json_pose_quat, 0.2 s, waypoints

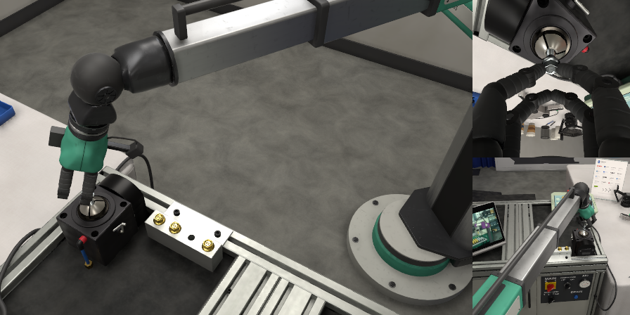R 1046 228 154, 36 -5 -93, 13 99 0, 11, tips 18 -13 146, 18 14 146, -18 5 143, -18 -6 143. Camera 893 791 776, -16 -66 -73, -97 24 0
{"arm": {"position": [1.046, 0.228, 0.154], "rotation": [0.183, 0.064, 0.981, -0.012], "gripper": 0.011, "thumb": [0.018, -0.013, 0.146], "index": [0.018, 0.014, 0.146], "middle": [-0.018, 0.005, 0.143], "ring": [-0.018, -0.006, 0.143]}}

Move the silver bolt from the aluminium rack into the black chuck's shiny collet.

{"arm": {"position": [1.046, 0.228, 0.148], "gripper": 0.000, "thumb": [0.018, 0.001, 0.139], "index": [0.018, -0.007, 0.136], "middle": [-0.018, -0.007, 0.137], "ring": [-0.018, 0.006, 0.137]}}
